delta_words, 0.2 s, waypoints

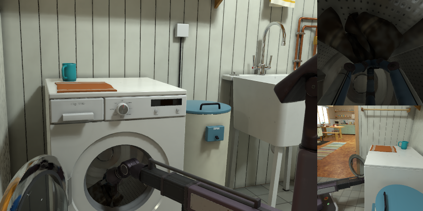R -252 690 1516, -56 57 60, -76 -65 -9, 1, tips 0 -3 144, 6 4 142, -12 8 146. Camera 1052, 1 19 98, 100 -3 0

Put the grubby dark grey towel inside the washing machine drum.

R right 32 down 30 away 9 tipnear 2 cw 3 tipright 12 open 17t500519486i480488484m528482478
